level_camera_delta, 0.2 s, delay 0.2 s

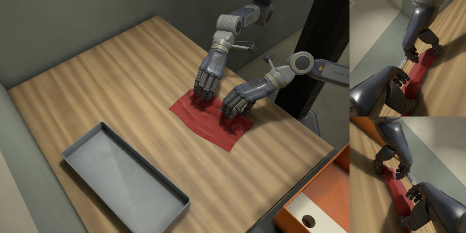R 77 725 615, -34 88 -33, -18 -41 -89, 52, tips 14 14 124, 21 82 126, 4 81 126, -12 80 122, -27 81 110. L 159 726 530, -35 88 -33, 91 40 13, 51, tips 14 -15 124, 21 -81 125, 4 -80 125, -12 -78 122, -28 -82 110. Base. Camera 1574, -4 81 58, 100 5 0

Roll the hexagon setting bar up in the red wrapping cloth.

R498503497507500493503t500498500i500500500m500500500r500502500l500502500 L496502497507501493505t501505500i500499500m500499500r500496499l500498500 B500500500
